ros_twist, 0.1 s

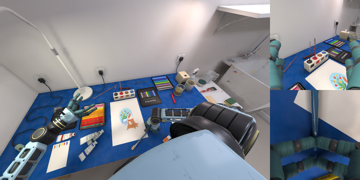R 244 -287 -2, 0 0 -100, 98 17 0, 0, tips 19 -6 108, 19 7 108, -19 6 108, -19 -6 108. L 521 24 275, 38 -93 0, -93 -38 0, 112, tips 19 66 131, 19 -66 131, -19 -66 131, -19 66 131. Base. Head -34 49. Camera 117 -45 720, 54 -37 -75, -56 -83 0

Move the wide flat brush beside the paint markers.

right_twist: {linear: {x: -0.001, y: -0.002, z: 0.010}, angular: {x: 0.00, y: 0.00, z: 0.00}}
right_gripper: {position: 0.000}
right_thumb: {thumb_x: 0.000, thumb_y: 0.000, thumb_z: 0.000}
right_index: {index_x: 0.000, index_y: 0.000, index_z: 0.000}
right_middle: {middle_x: 0.000, middle_y: 0.000, middle_z: 0.000}
right_ring: {ring_x: 0.000, ring_y: 0.000, ring_z: 0.000}
left_twist: {linear: {x: 0.000, y: 0.000, z: 0.000}, angular: {x: 0.00, y: 0.00, z: 0.00}}
left_gripper: {position: 0.112}
left_thumb: {thumb_x: 0.000, thumb_y: 0.000, thumb_z: 0.000}
left_index: {index_x: 0.000, index_y: 0.000, index_z: 0.000}
left_middle: {middle_x: 0.000, middle_y: 0.000, middle_z: 0.000}
left_ring: {ring_x: 0.000, ring_y: 0.000, ring_z: 0.000}
cmd_vel: {linear: {x: 0.000, y: 0.000}, angular: {z: 0.00}}
head: {pan: 0.00, tilt: 0.00}
